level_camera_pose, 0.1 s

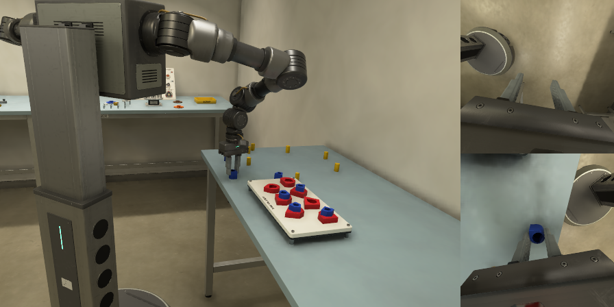R 31 476 1246, 0 100 0, -83 0 -56, 28. L -699 352 1588, 0 100 0, -12 0 99, 56. Base. Camera 1357, 1 31 95, 100 -4 0
R508619561500600500417500444028 L325588647500600500488500599056 B500500500

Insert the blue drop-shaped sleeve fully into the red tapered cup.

R508618561500600500417500444024
